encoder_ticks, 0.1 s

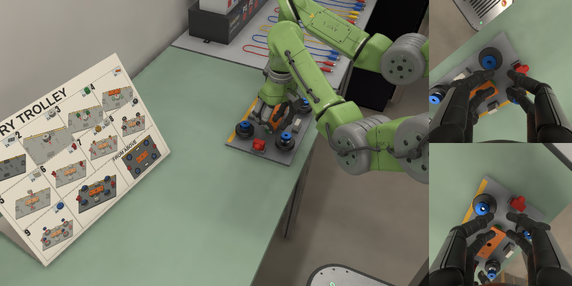R joints 12 -14 58 60 133 131 -93, 481 -283 78, 0 0 -100, -83 -55 0, 20, tips 19 -18 147, 18 18 147, -18 18 147, -18 -17 146. L joints -40 15 20 73 128 138 43, 443 -110 81, 0 0 -100, 58 82 0, 20, tips 18 18 147, 18 -18 147, -18 -18 146, -18 18 146. Torso joints 816. Base. Camera 235 685 785, 31 -65 -69, -90 -44 0
2184,1892,2705,2729,3556,3536,989,20,19,-18,147,18,18,147,-18,18,147,-18,-17,146,1589,2224,2272,2878,3499,3617,2533,20,18,18,147,18,-18,147,-18,-18,146,-18,18,146,816,0,0,2048

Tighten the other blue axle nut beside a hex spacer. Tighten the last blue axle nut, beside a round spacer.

2177,1943,2709,2653,3577,3502,762,20,19,-19,147,18,18,147,-18,18,147,-18,-18,146,1570,2197,2261,2934,3471,3654,2780,20,18,18,147,18,-18,147,-18,-17,146,-18,18,146,816,0,0,2048
